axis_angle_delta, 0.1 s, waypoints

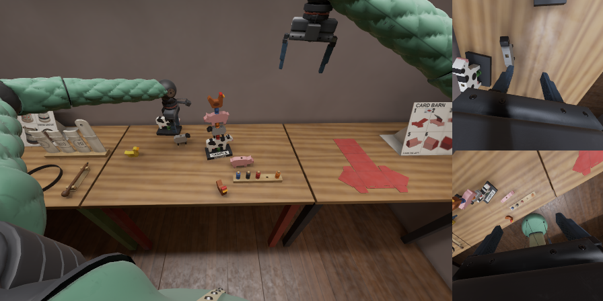R 761 -28 546, 0 0 -100, 0 -100 0, 110. L 773 503 182, 1 0 -100, -96 -27 -1, 56. Base. Camera 144 29 740, 68 21 -70, 30 -96 0

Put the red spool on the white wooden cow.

right position: 0.0 0.0 0.0; rotation: 0.61 -0.79 -0.09 0.1
left position: -2.2 -3.1 -0.4; rotation: -0.11 0.30 -0.95 1.2
base: 0.0 0.0 0.0
